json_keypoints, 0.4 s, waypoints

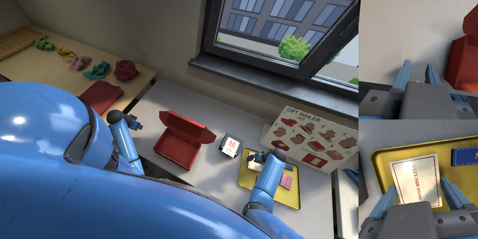R 513 -315 786, 14 1 -99, 11 -99 0, 94. L 361 440 924, 37 -2 -93, -6 -100 0, 34. Base. Camera 93 30 1661, 48 23 -85, 43 -90 0
{"right": {"points": [495.4, -316.3, 904.9, 506.4, -258.1, 786.1, 518.6, -371.1, 786.2]}, "left": {"points": [316.0, 442.1, 1035.1, 359.4, 412.5, 923.8, 362.6, 466.6, 923.9]}, "base": [0.0, 0.0, 0.000]}

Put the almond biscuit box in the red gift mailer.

{"right": {"points": [495.5, -316.2, 901.0, 506.9, -260.6, 782.1, 518.5, -368.5, 782.3]}, "left": {"points": [316.0, 442.1, 1035.1, 359.3, 412.5, 923.8, 362.5, 466.6, 923.9]}, "base": [0.1, -0.1, 0.000]}
